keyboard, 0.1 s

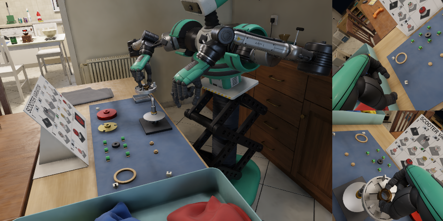R -117 378 1078, 13 98 -11, -66 0 -75, 13, tips 15 27 124, 15 66 125, 7 45 63, -10 42 56, -22 42 51. L 43 314 717, 0 100 0, 98 0 22, 20, tips 15 -22 124, 15 -71 125, 6 -43 74, -10 -40 66, -21 -39 60. Base. Camera 572, -3 43 90, 100 6 0

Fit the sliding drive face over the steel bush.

R> d7 f1 s11 x13 L> x1
